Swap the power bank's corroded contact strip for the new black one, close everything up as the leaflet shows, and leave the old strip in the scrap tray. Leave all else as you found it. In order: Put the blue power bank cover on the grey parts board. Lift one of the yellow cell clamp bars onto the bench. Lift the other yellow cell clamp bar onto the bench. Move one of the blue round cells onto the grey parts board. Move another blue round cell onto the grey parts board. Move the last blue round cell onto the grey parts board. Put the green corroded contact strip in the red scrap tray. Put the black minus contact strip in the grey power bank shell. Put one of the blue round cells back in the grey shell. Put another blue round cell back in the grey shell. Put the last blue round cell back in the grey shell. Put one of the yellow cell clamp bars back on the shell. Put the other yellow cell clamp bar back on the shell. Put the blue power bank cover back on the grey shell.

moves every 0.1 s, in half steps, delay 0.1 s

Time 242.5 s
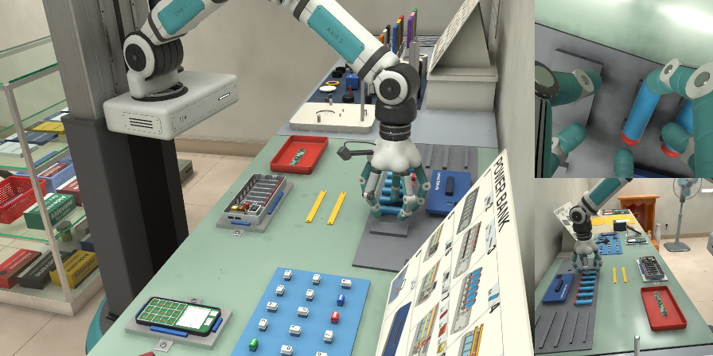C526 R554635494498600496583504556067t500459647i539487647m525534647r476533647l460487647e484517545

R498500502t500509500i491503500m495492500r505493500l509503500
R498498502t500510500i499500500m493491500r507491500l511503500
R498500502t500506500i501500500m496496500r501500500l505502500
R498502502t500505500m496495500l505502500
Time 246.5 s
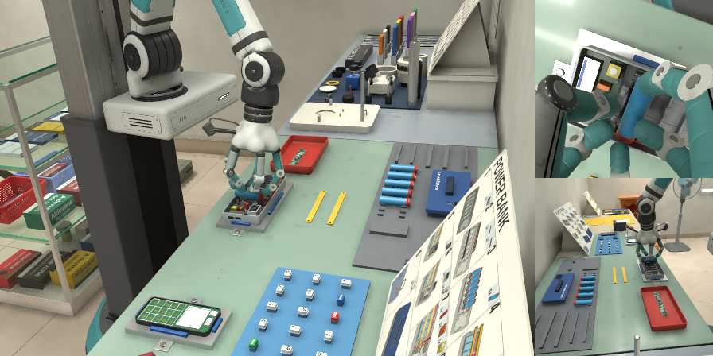C526 R481628510481597488579522557031t500480642i534485647m510514641r477525647l484495641e449486561

R506506498500500498500
R502506500497500492500
R496508502495500486500
R492508501494500482500
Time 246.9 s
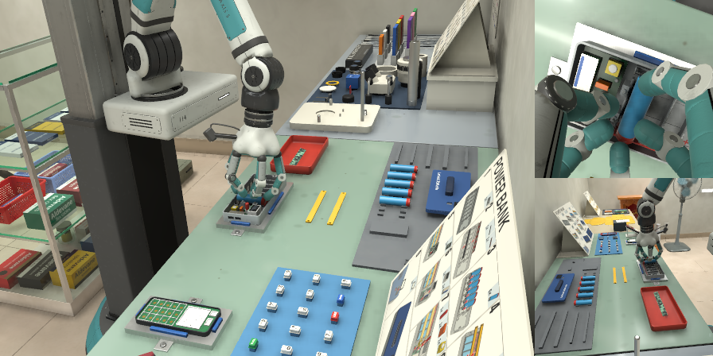C526 R482630509486598486580519557031t500480642i534485647m510514641r477525647l484495641e448486560

R492508501494500482500
R494510502
R496512502
R496512502
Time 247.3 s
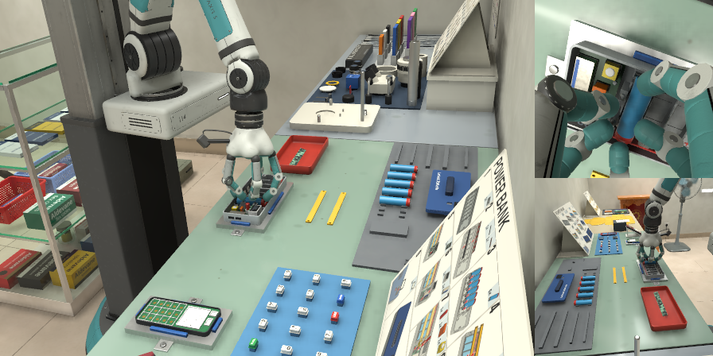C526 R481632509494599484582514556031t500480642i533484646m510514641r476524647l484495641e446486561

R496510502500500500500
R496510500
hold
R496510500
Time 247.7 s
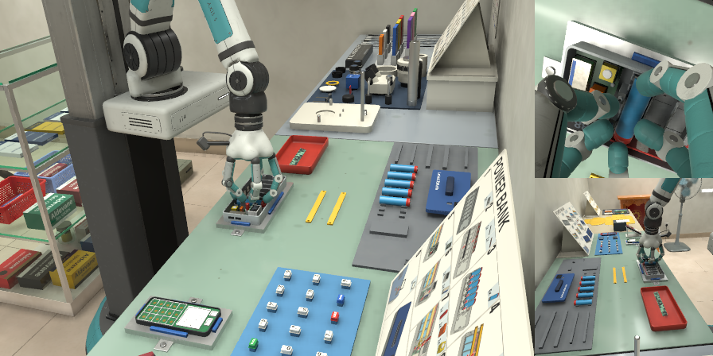C526 R481633510495599484582514556031t500480642i533484646m510514641r476524647l484495641e446486560

Ri486510494
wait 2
R496506500t500502499i483511493m499498499r516487492l502501499
R496502500i482509493r515486492
Rt500496501i488508495m502503501r511491494l496499501
Rt500485504i498504499m509513505r504500498l484495505
